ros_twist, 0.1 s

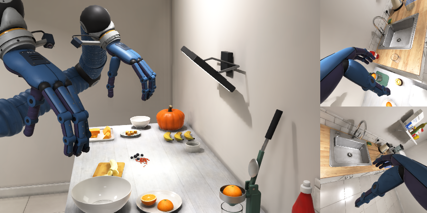R 623 111 581, 0 0 -100, 100 0 0, 116, tips 15 -27 139, 23 111 142, 6 111 142, -11 111 137. L 459 498 569, 3 4 -100, -99 -14 -3, 102, tips 15 17 141, 23 -100 142, 6 -100 142, -11 -101 137. Camera 1090 -230 768, -56 79 -24, 82 58 -1

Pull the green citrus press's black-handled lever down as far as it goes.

right_twist: {linear: {x: 0.000, y: 0.000, z: 0.000}, angular: {x: 0.00, y: 0.00, z: 0.00}}
right_gripper: {position: 0.116}
right_thumb: {thumb_x: 0.000, thumb_y: 0.000, thumb_z: 0.000}
right_index: {index_x: 0.000, index_y: 0.000, index_z: 0.000}
right_middle: {middle_x: 0.000, middle_y: 0.000, middle_z: 0.000}
right_ring: {ring_x: 0.000, ring_y: 0.000, ring_z: 0.000}
left_twist: {linear: {x: 0.146, y: 0.172, z: -0.056}, angular: {x: 0.16, y: -0.20, z: 0.75}}
left_gripper: {position: 0.086}
left_thumb: {thumb_x: 0.001, thumb_y: -0.036, thumb_z: -0.016}
left_index: {index_x: 0.000, index_y: 0.037, index_z: 0.000}
left_middle: {middle_x: 0.000, middle_y: 0.036, middle_z: 0.000}
left_ring: {ring_x: 0.000, ring_y: 0.036, ring_z: 0.000}
